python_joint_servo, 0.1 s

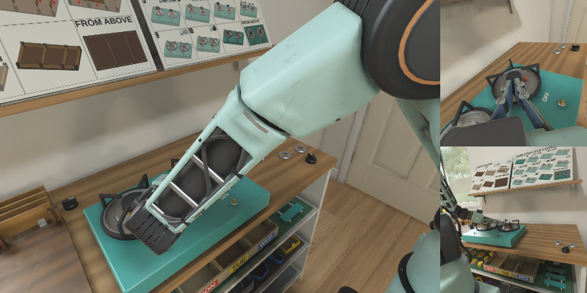R joints -59 37 -15 109 -67 65 140, 526 162 896, 64 -65 -42, -72 -70 0, 6. Torso joints 231. Base. Camera 101 426 1291, 66 -53 -53, -64 -77 -2
arm.servo_j([-1.032, 0.640, -0.260, 1.900, -1.168, 1.133, 2.441])
arm.gripper.move(0.006)
torso.move(0.231)
base.move(0.000, 0.000, 0.000)

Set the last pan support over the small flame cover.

arm.servo_j([-1.033, 0.656, -0.255, 1.903, -1.164, 1.123, 2.456])
arm.gripper.move(0.000)
